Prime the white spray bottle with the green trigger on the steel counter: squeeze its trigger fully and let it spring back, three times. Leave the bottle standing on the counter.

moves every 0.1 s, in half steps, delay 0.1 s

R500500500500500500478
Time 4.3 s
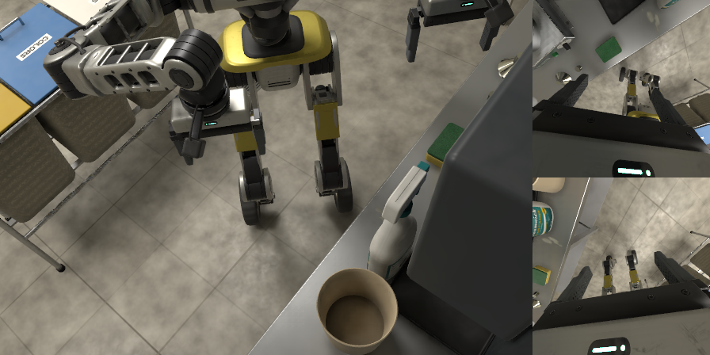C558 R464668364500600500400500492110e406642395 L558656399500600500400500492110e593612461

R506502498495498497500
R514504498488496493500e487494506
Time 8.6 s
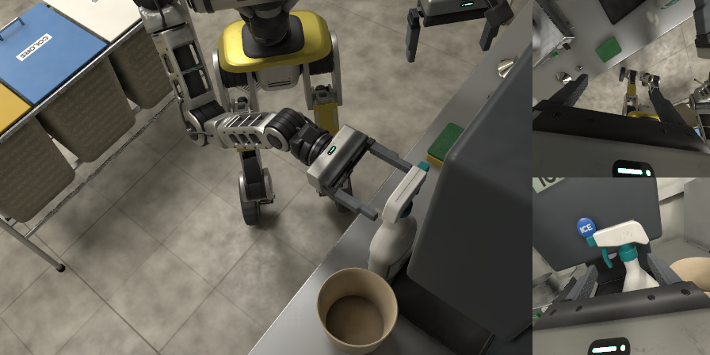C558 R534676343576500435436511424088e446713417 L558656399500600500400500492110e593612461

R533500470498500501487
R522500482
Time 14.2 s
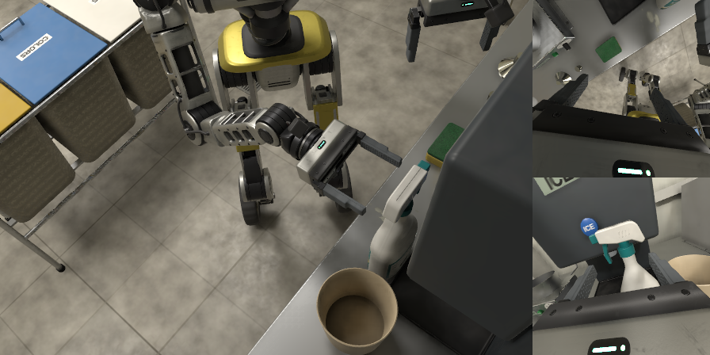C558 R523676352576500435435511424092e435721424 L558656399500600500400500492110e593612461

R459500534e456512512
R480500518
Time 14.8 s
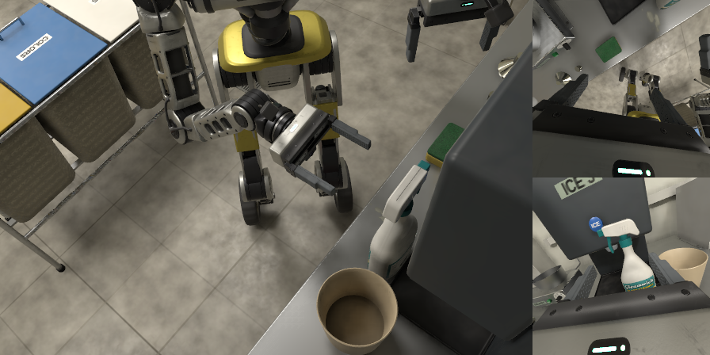C558 R516676358576500435436511424092e429723426 L558656399500600500400500492110e593612461

hold
hold
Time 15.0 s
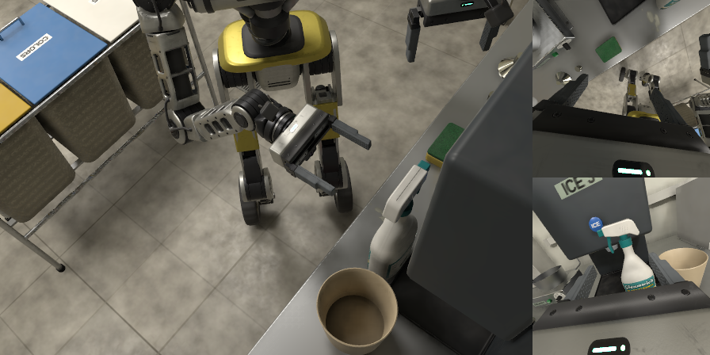C558 R516676358576500435436511424092e429723426 L558656399500600500400500492110e593612461

hold
hold
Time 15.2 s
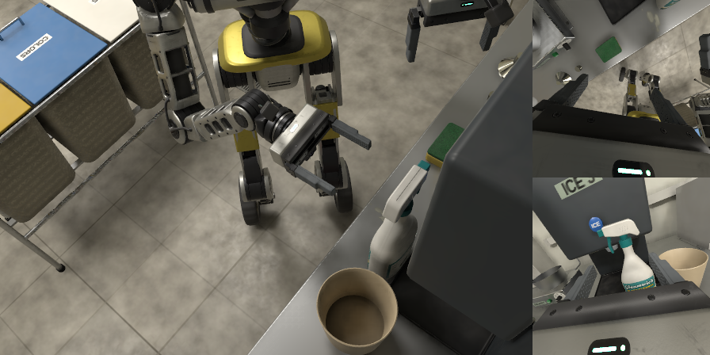C558 R516676358576499435436511424092e429723426 L558656399500600500400500492110e593612461

hold
hold
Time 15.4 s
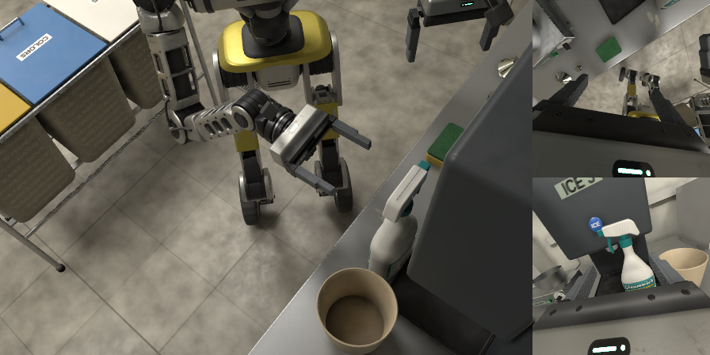C558 R516676358576499435436511424092e429723426 L558656399500600500400500492110e593612461

done
